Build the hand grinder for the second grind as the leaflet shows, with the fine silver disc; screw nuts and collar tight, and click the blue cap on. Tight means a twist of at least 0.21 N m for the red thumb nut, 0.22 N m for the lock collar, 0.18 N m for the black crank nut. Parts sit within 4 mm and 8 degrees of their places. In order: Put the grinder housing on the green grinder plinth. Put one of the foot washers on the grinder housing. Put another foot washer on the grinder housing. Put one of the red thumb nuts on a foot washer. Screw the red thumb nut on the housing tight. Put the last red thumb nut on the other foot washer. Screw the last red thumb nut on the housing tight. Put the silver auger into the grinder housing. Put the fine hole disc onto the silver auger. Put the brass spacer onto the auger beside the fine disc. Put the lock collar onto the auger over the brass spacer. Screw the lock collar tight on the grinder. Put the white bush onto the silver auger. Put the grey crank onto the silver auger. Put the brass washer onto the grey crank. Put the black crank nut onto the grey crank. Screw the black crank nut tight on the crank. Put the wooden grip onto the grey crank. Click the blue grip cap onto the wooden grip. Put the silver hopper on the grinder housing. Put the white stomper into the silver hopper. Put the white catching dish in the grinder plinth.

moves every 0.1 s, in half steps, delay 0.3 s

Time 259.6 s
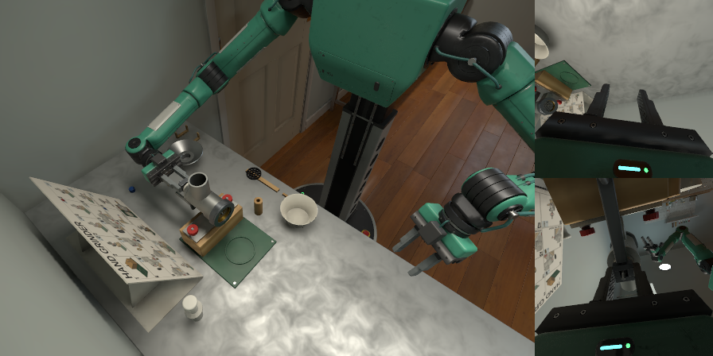C551 R445677382578500437563496578030e454657492 L578654316458589483533497406046e687630349

R511496495500500500514
hold
hold
R502500502
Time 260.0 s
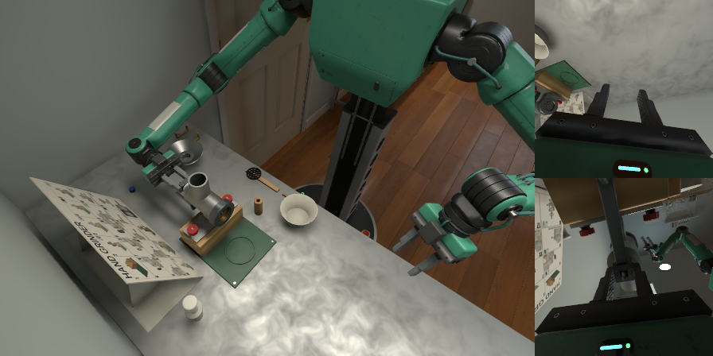C551 R446677382578500437563496578042e454657492 L578654316458589483533497406046e687630349

hold
hold
hold
hold
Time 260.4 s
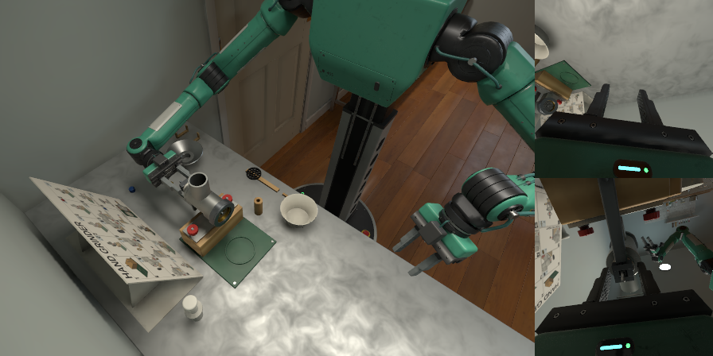C551 R446677381578500437563496578044e455657492 L578654316458589483533497406046e687630349

R480498518
R460498534500500504500
R454504540502500522500
R460512536504498545500
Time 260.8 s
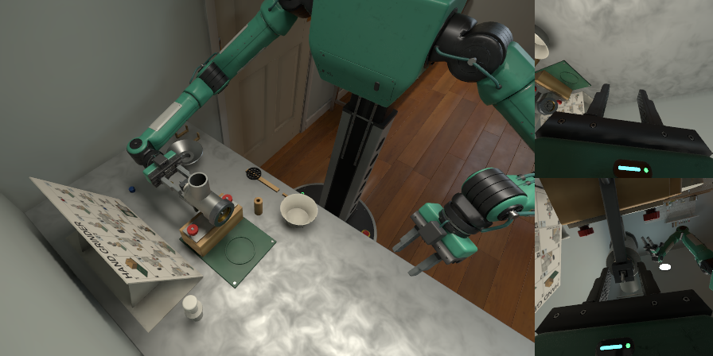C551 R445677383578500437563496578044e454657492 L578654316458589483533497406046e687630349

R468516537502486562500
R474520538501474572503
R474522540501464576500
R474524542501460574494
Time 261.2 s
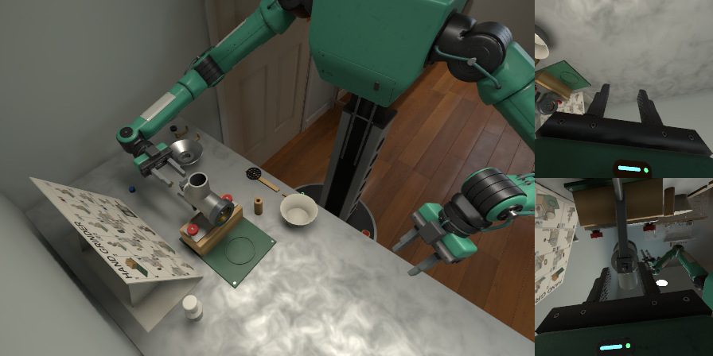C551 R436680390577524440558513580044e449650497 L578654316458589483533497406046e687630349

R472524543501456572500e469452507
R472526543503452571493
R471528545505448567500
R471532545508446565500
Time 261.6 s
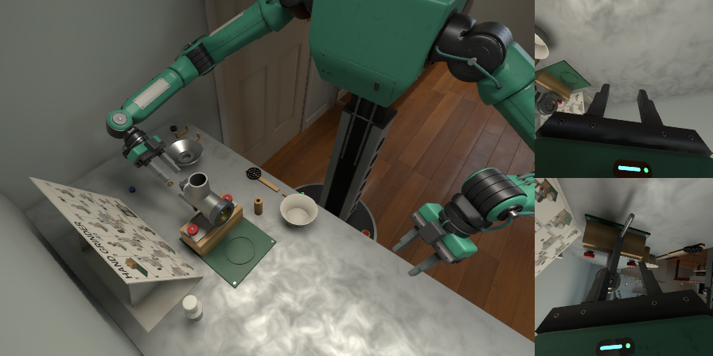C551 R430685399566564462519536592041e442640500 L578654316458589483533497406046e687630349

R470538543508442563500
R468544541510440559500
R470548537510438557500
R475550534509440553500
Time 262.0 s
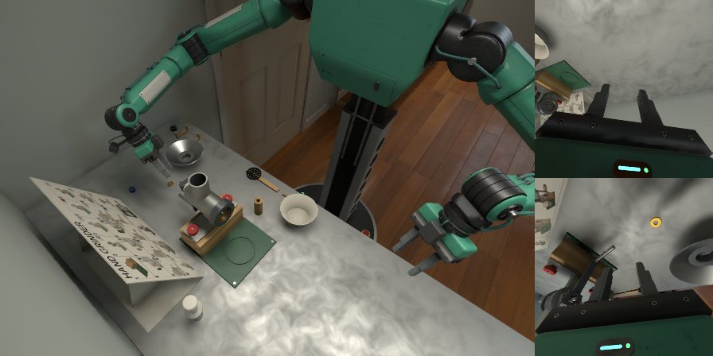C551 R423693408537592487464528589040e438633502 L578654316458589483533497406046e687630349

R484546521504456537500
R493536509500474520500
R500520502497488510500
hold
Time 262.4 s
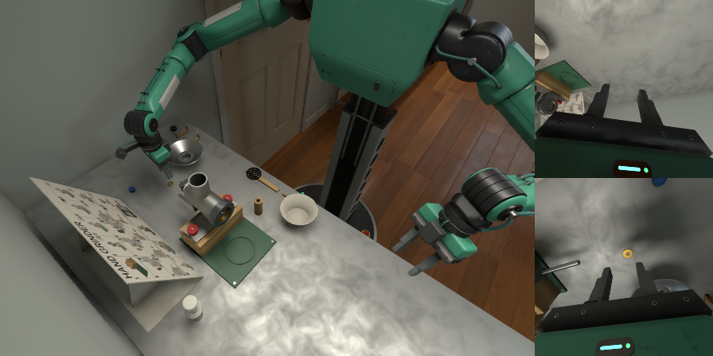C551 R418704415504600501425502567040e438632503 L578654316458589483533497406046e687630349

hold
hold
R500516502
R500532502
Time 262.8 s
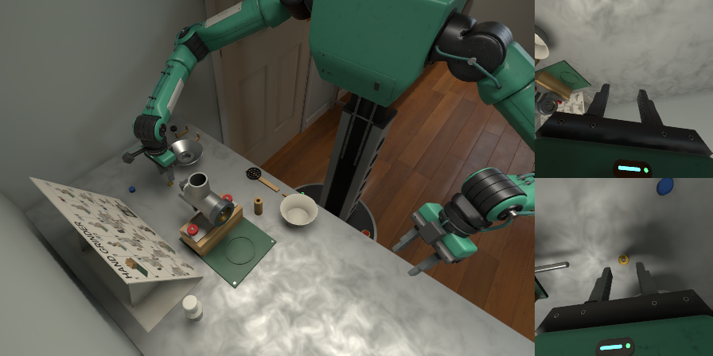C551 R418706415500600500422500562040e438633504 L578654316458589483533497406046e687630349

R502538502
R502536502
R502532500
R502526500500500500500e501506488
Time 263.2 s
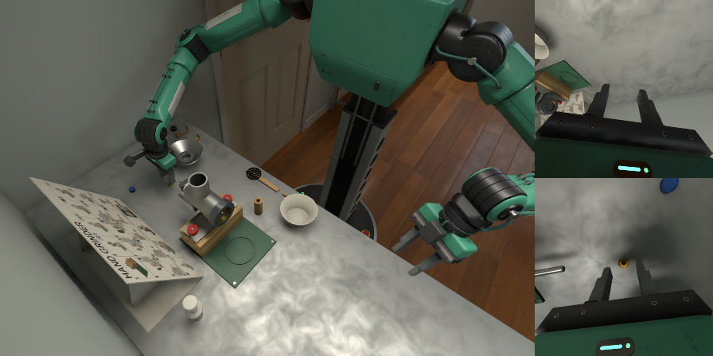C551 R417712415500600500422500563040e439635503 L578654316458589483533497406046e687630349

R502514502
hold
R500502502500500500460
hold
